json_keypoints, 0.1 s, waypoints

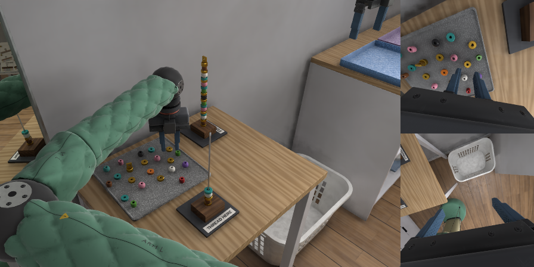R 595 -441 363, 0 0 -100, 0 -100 0, 110. L 794 116 70, 0 0 -100, -48 -88 0, 29. Base. Camera 106 528 712, 64 -49 -60, -60 -80 1
{"right": {"points": [594.9, -440.8, 483.0, 594.8, -375.6, 363.1, 594.7, -505.6, 362.9]}, "left": {"points": [794.0, 116.1, 190.2, 782.3, 94.8, 70.2, 805.6, 137.9, 70.3]}, "base": [0.0, 0.0, 0.000]}

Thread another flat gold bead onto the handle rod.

{"right": {"points": [594.2, -440.4, 483.2, 594.3, -375.2, 363.3, 594.1, -505.2, 363.1]}, "left": {"points": [797.1, 115.9, 170.2, 784.4, 94.9, 50.2, 808.9, 137.4, 50.2]}, "base": [0.0, -0.3, 0.000]}
